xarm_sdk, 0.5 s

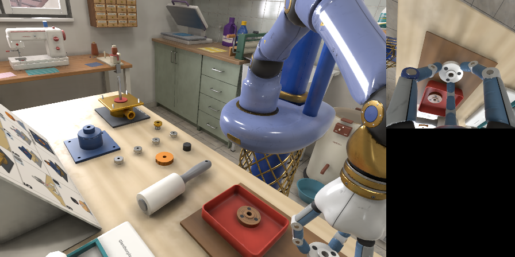R 465 427 61, 0 0 -100, 99 -11 0, 43, tips 0 -28 147, 26 15 146, -26 16 147. Base. Camera 801 448 410, -60 -64 -48, -75 65 6
arm.set_servo_cartesian([465.5, 426.7, 61.2, 180.0, -0.1, 83.5])
arm.set_gripper_position(258)
arm.move_thumb(0.0, -27.9, 146.7)
arm.move_index(25.9, 15.3, 145.9)
arm.move_middle(-26.5, 15.7, 146.5)
base.move(0.0, 0.0, 0.0)

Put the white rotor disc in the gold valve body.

arm.set_servo_cartesian([465.6, 427.1, 67.4, 180.0, -0.1, 83.6])
arm.set_gripper_position(170)
arm.move_thumb(0.0, -15.3, 142.1)
arm.move_index(13.4, 7.7, 140.7)
arm.move_middle(-12.2, 7.0, 140.8)
base.move(0.1, 0.0, 0.0)
